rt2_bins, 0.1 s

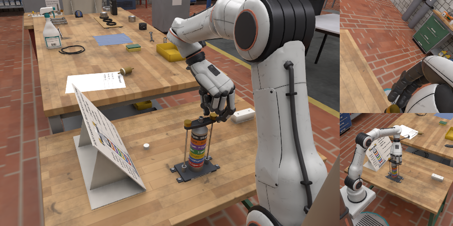R 532 -114 250, 0 0 -100, -82 -58 0, 30, tips 21 40 177, 34 92 178, 9 92 178, -14 57 93, -30 55 85. Base. Camera -100 295 725, 78 -30 -55, -34 -94 3

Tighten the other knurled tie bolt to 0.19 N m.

0 128 128 128 128 128 138 198 128 128 128 128 128 128 128 128 128 128 128 128 128 128 128 128 128 128
